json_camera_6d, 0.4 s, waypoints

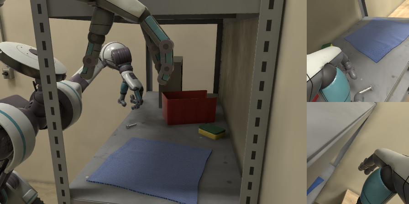R -52 -55 448, 1 96 28, 98 4 -17, 119, tips 21 -14 152, 30 130 154, 6 130 155. L -108 28 1125, -15 98 16, -77 -21 60, 23, tips 24 -26 134, 25 -84 136, 8 -54 93. Camera 431, -1 -96 -28
{"right": {"position": [-0.052, -0.055, 0.448], "rotation": [0.179, -0.280, 0.943, 0.984, 0.042, -0.174], "gripper": 0.119, "thumb": [0.021, -0.014, 0.152], "index": [0.030, 0.130, 0.154], "middle": [0.006, 0.130, 0.155]}, "left": {"position": [-0.108, 0.028, 1.125], "rotation": [-0.615, 0.031, -0.788, -0.774, -0.215, 0.596], "gripper": 0.023, "thumb": [0.024, -0.026, 0.134], "index": [0.025, -0.084, 0.136], "middle": [0.008, -0.054, 0.093]}}

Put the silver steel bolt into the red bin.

{"right": {"position": [-0.052, -0.055, 0.448], "rotation": [0.179, -0.280, 0.943, 0.984, 0.042, -0.174], "gripper": 0.119, "thumb": [0.021, -0.014, 0.152], "index": [0.030, 0.130, 0.154], "middle": [0.006, 0.130, 0.155]}, "left": {"position": [-0.100, 0.080, 1.138], "rotation": [-0.645, -0.005, -0.764, -0.751, -0.184, 0.634], "gripper": 0.014, "thumb": [0.025, -0.031, 0.134], "index": [0.025, -0.083, 0.134], "middle": [0.009, -0.054, 0.093]}}
